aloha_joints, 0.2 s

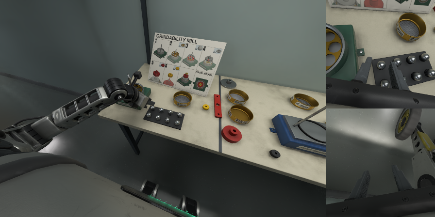R joints -39 15 6 78 -141 34 -55, 94 -328 488, 18 11 -98, -50 87 0, 50. L joints 14 50 -25 124 -141 68 23, 456 220 877, 60 -23 -76, -36 -93 0, 39. Torso joints 402. Base. Camera 113 25 1272, 61 21 -76, 33 -94 0
[0.240, 0.881, -0.429, 2.169, -2.456, 1.190, 0.396, 0.36, -0.676, 0.267, 0.097, 1.355, -2.468, 0.585, -0.958, 0.46, 0.402, 0.000, 0.000, 0.000]

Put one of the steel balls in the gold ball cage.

[0.229, 0.855, -0.459, 2.149, -2.491, 1.167, 0.384, 0.36, -0.676, 0.266, 0.097, 1.355, -2.467, 0.584, -0.959, 0.46, 0.402, 0.000, 0.000, 0.000]
